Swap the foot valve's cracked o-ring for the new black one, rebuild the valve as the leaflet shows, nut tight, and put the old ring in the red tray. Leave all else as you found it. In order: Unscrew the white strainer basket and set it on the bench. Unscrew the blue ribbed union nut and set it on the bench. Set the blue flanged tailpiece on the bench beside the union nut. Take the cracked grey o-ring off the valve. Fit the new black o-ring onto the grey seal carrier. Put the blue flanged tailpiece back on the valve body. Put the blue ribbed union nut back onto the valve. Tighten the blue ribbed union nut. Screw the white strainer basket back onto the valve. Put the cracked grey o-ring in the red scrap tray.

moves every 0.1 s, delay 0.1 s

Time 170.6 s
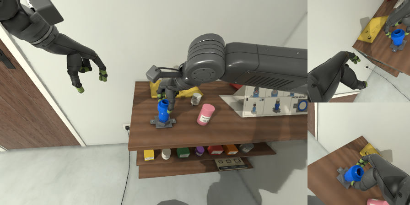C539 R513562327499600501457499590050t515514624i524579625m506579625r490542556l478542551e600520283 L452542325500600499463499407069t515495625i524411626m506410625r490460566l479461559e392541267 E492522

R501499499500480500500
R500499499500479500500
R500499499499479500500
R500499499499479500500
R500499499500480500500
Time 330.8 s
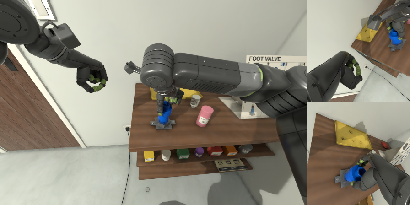C538 R512566328500600501551499586050t515514624i524579625m506579625r489543556l478542551e577528298 L454549326500600499463499407000t517460606i519450607m507456567r490458559l479459554e391543267 E492522

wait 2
Rt501516498i499492499m501492499
Rt500505500i499497500m500497500
Rt500499500i500501500m500501500
R500501499t500499500i500501500
Rt500498500i500502500m500502500
R500500499t500498500i500502500m500502500
Rt500495500i500506500m500506500r500499501l500499501
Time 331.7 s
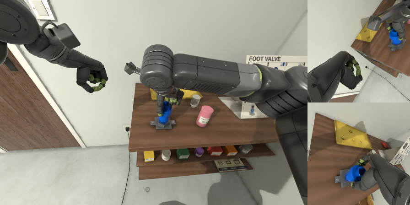C538 R512567328500600501551499586056t515511625i524582626m506582625r489543556l478542551e577528298 L454549326500600499463499407000t517460606i519450607m507456567r490458559l479459554e391543267 E492522

Rt500495500i500506500m500506500l500499504
Rr500498506l500499503
Rr500499504l501499505
Rr500498507l501499504
Rl501499504
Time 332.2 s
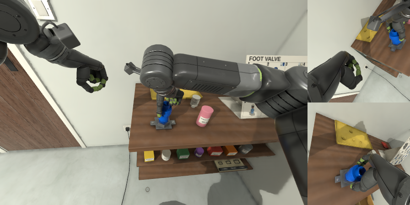C538 R512567328500600501551499586066t515506625i524587626m506587625r490541562l478540557e577528298 L454549326500600499463499407000t517460606i519450607m507456567r490458559l479459554e391543267 E492522

Rr500499504
hold
Rl500500501
hold
R501499499500495500500e504497498
R501499499500485500500e513490492
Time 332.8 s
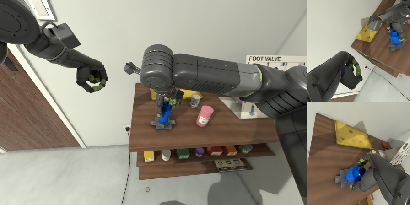C538 R512566328500600501549499587066t515506625i524587626m506587625r490540566l478539560e578527297 L454549326500600499463499407000t517460606i519450607m507456567r490458559l479459554e391543267 E492522

R501499499500477500500e521486487
R501497499500472500500
R501500498500469500500e528505491
R500497500500466501500
R501498498500463501500
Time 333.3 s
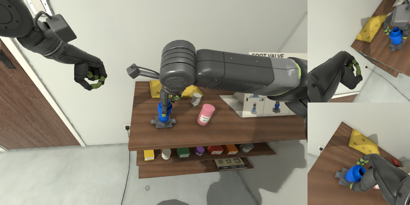C538 R512566327500600501503499600066t515506625i524587626m506587625r490540566l478539560e590525292 L454548325500600500463500407000t517460606i519450607m507456567r490458559l479459554e391542266 E492522

R501501499500461500500
R501500500500460500500
R500499500500459500500
R501498499500458501500
R501499499500457501500
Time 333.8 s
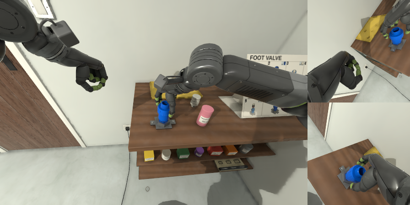C538 R513566327500600500438500578066t515506625i524587626m506587625r490540566l478539560e602535289 L454548326500600499463499407000t517460606i519450607m507456567r490458559l479459554e391543266 E492522

R501499499500457501500
R500499500500456500500
R500499500500456500500
R499500499500457500500e485512512
R499500499500457501500
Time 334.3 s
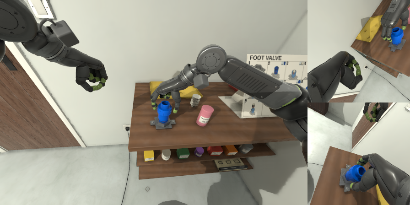C538 R514566328500600499401500515066t515506625i524587626m506587625r490540566l478539560e600544291 L454548326500600499463499407000t517460606i519450607m507456567r490458559l479459554e391543266 E492522

R500499499501459501500
R500500499500460500500
R500499499500461500500e470500515
R500499499500463500500
R501498499501466500500e471494511
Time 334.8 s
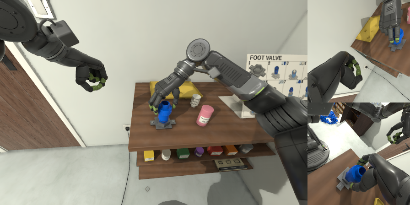C538 R514566329499600498414498449066t515506625i524587626m506587625r490540566l478539560e587546298 L454548325500600499463499407000t517460606i519450607m507456567r490458559l479459554e391543266 E492522

R501499499501469500500
R501499499501473499500
R500500499500480499500
R500499499500490499500
R500499499500497500500
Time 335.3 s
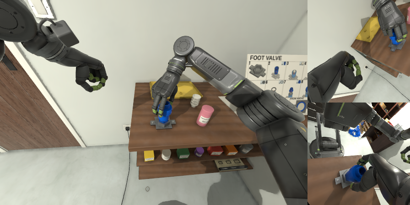C538 R514566329500600499441499419066t515506625i524587626m506587625r490540566l478539560e577545302 L454548325500600499463499407000t517460606i519450607m507456567r490458559l479459554e391543266 E492522

hold
hold
R501498499t500502500i500498500m500497500
R501497499t500504500m500498500
Rt500513500i499494500m500494499r500501498l501500498
Rt500503500i500496500m500496500r500500501l501500500
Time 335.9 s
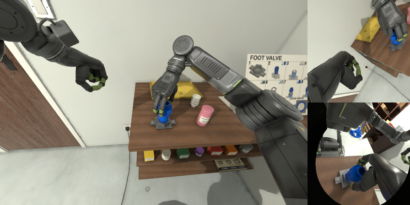C538 R514566329500600499441499419059t515510625i524585626m506585625r490540565l478539559e577545302 L454548325500600499463499407000t517460606i519450607m507456567r490458559l479459554e391543266 E492522

Rt500504500i500495500m500495500
Rt500497500i500495500m500495501l500500501
Ri500495500m500499500
R500499499t500504500i500498500m500498500
Rt501516498i499494499m500494498r500500498l500500498
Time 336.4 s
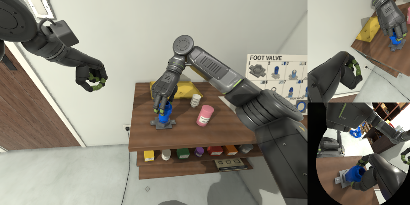C538 R514566329500600499441499419054t515511625i524579626m506580626r490540566l479539560e577545302 L454548325500600499463499407000t517460606i519450607m507456567r490458559l479459554e391543266 E492522

Rt502527495i499489498m500488497r500500497
Rt502528494i498486498m500486496l501500497
Rt502529493i498483497m500484496r500500497
Rr500500497l501501497
R500499499500502500500
R500500499500507500500r500500497l500500498
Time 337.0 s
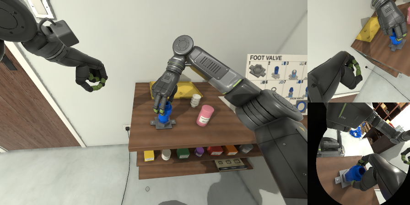C538 R513566329500600499441499419049t515515624i524579625m506579625r490540561l479540555e577545302 L454548325500600499463499407000t517460606i519450607m507456567r490458559l479459554e391543266 E492522

R501500499500511500500r500501497l500500498
R501501499500512500500
R501501499500513500500r500501497l500501498
R500500499500514500500
R501500499500515500500
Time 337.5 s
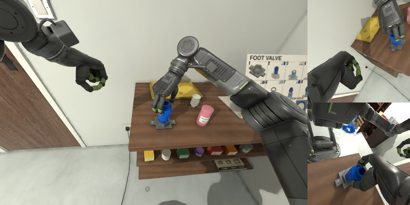C538 R514566329500600499425499433049t515514624i524579625m506579625r490541557l478541552e582546300 L454548326500600499463499407000t517460606i519450607m507456567r490458559l479459554e391543267 E492522

R501500499500515500500r500501499l500501499
R501500500500516500500
R500500500500516500500
R501500499500517500500r500501499
R501500499501518500500
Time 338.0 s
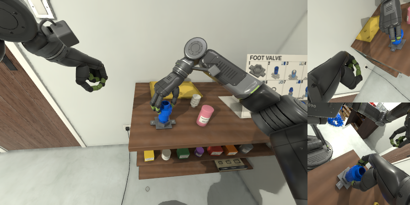C538 R514566329500600499410499456049t515514624i524579625m506579625r490542556l478542551e589547298 L454548326500600499463499407000t517460606i519450607m507456567r490458559l479459554e391543267 E492522

R501501499500518500500
R501500500500518500500
R501500500500518500500
R501500499501519500500
R501500499500519500500
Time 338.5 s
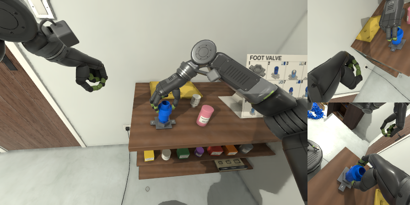C538 R514566329499600499401499486049t515514624i524579625m506579625r490542556l478542551e596546295 L454548326500600499463499407000t517460606i519450607m507456567r490458559l479459554e391543267 E492522

R501500499500520500500
R501500500500520500500
R501500499500521500500
R501500499500521500500
R501500499500521500500
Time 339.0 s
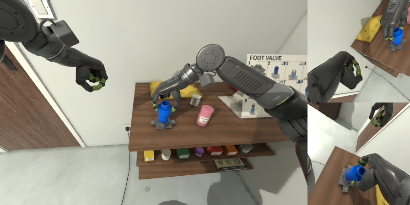C538 R514566328499600499402499522049t515514624i524579625m506579625r490542556l478542551e601545291 L454548326500600499463499407000t517460606i519450607m507456567r490458559l479459554e391543267 E492522

R501500500500520499500
R501500499500521499500
R500500499501521500500
R501500499501521500500
R501500499500521500500
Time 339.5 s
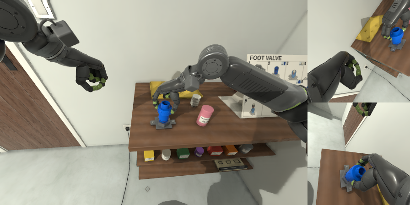C538 R513566328499600500416499555049t515514624i524579625m506579625r490542556l478542551e603542289 L454548326500600499463499407000t517460606i519450607m507456567r490458559l479459554e391543267 E492522

R501500499500521500500
R500500499500521500500
R500500499500521499500
R500500499500520499500
R501500499500520500500
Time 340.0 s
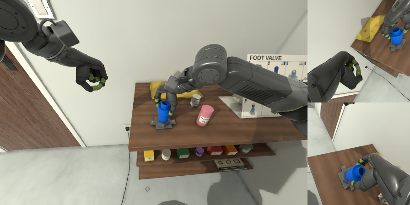C538 R513566328499600500441499581049t515514624i524579625m506579625r490542556l478542551e601538290 L454548326500600499463499407000t517460606i519450607m507456567r490458559l479459554e391543267 E492522

R501500499500520500500
R501500499500520500500
R500500499500520499500
R501500499499520499500
R500500499500519500500
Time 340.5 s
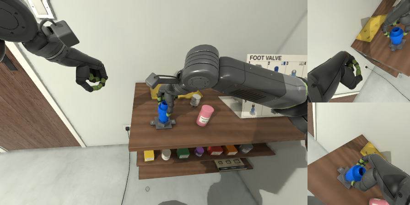C538 R513566328499600501472499596049t515514624i524579625m506579625r490542556l478542551e596534292 L454548326500600499463499407000t517460606i519450607m507456567r490458559l479459554e391543267 E492522

R501500499500519500500
R501500499500518500500
R501500499500518499500
R501500499500518499500
R500500499500517500500
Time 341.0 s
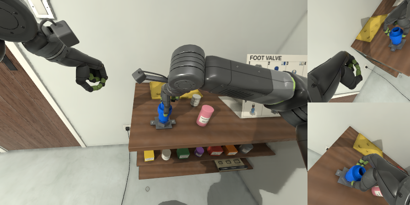C538 R513566328499600501504499600049t515514624i524578625m506579625r490542556l478542551e589531294 L454548326500600499463499407000t517460606i519450607m507456567r490458559l479459554e391543267 E492522

R500500499500516500500
R501500499500516500500
R501500499499515500500
R501500499500515500500
R501501499500514499500
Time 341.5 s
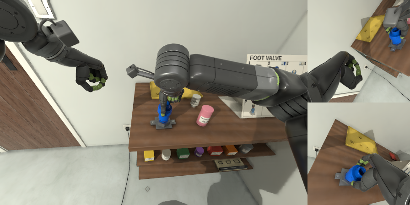C538 R512566328499600501531499595049t515514624i524578625m506579625r490542556l478542551e583530296 L454548326500600499463499407000t517460606i519450607m507456567r490458559l479459554e391543267 E492522

R501500499500513499500
R501500499500512500500
R501500499500512500500
R501500499500509500500
R501500499499505500500
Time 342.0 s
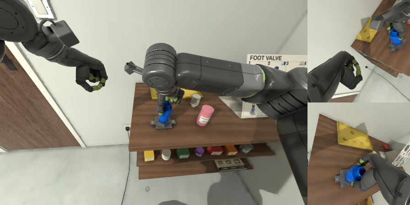C538 R512566328500600501550499586049t515514624i524578625m506579625r490542556l478542551e578529298 L454548326500600499463499407000t517460606i519450607m507456567r490458559l479459554e391543267 E492522

hold
R501500499500500500500
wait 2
Rt500515498i500492499m500492498
Rt500499500i500499500m500499500
Ri500501500m500501500
Rt500499500i499502500m500502500
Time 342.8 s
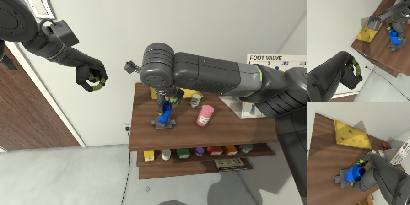C538 R512566328500600501552499586053t515511624i524579625m506580625r490542556l478542551e577529298 L454548326500600499463499407000t517460606i519450607m507456567r490458559l479459554e391543266 E492522

Rt500499500i499503500m500503500
Rt500498500i500503500m500503500
Rt500492500i500508500m500507500r500500503l500499501
R500499499t500494500i500506500r500499504l501498505
Rt500497500m500504500r500497505l500499504
Rr500499506l500499503
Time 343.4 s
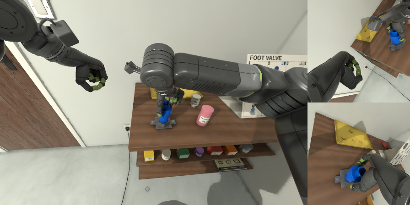C538 R512567328500600501551499586067t515505624i524587625m506587625r490541560l478540555e577529298 L454548325500600499463499407000t517460606i519450607m507456567r490458559l479459554e391543266 E492522

Rl500500502
Rr500501503
Rr500500502l500500502
hold
Rl500500502
R501499499500498500500r500500501
R501499499500490500500l501499502e509492495
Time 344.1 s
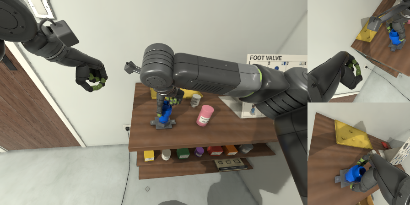C538 R512567328500600501551499586066t515506624i524587625m506587625r490540565l478540558e577529298 L454548325500600499463499407000t517460606i519450607m507456567r490458559l479459554e391543266 E492522

R501499499500481500500e517484489
R501498499500474500500e524486486
R501496498500470501500
R501501498500467500500
R500499501500464500500
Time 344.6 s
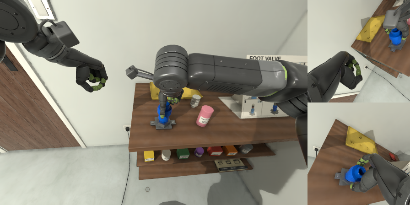C538 R513566328500600500515500599066t515506624i524587625m506587625r490540566l479539560e588526293 L454549326500600499463499407000t517460606i519450607m507456567r490458559l479459554e391543267 E492522

R500499500500462500500
R501498498500461501500
R501499498500459501500
R501500499500458501500
R501500500500458501500
